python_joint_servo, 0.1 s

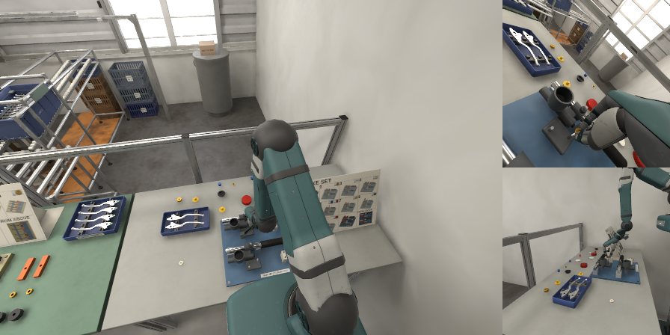R joints -9 50 137 -43 0, 447 76 112, 0 0 -100, 99 15 0, 0, tips 15 37 124, 16 57 126, 6 44 68. Torso joints 852. Base. Head -11 47. Camera 18 158 954, 67 -13 -73, -19 -98 0
arm.servo_j([-0.155, 0.865, 2.384, -0.749, 0.001])
arm.gripper.move(0.000)
arm.move_thumb(0.015, 0.037, 0.124)
arm.move_index(0.016, 0.057, 0.126)
arm.move_middle(0.006, 0.044, 0.068)
torso.move(0.852)
base.move(0.000, 0.000, 0.000)
head.move(-0.193, 0.817)

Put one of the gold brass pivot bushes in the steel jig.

arm.servo_j([-0.154, 0.879, 2.382, -0.761, 0.000])
arm.move_thumb(0.016, 0.041, 0.123)
arm.move_index(0.016, 0.052, 0.124)
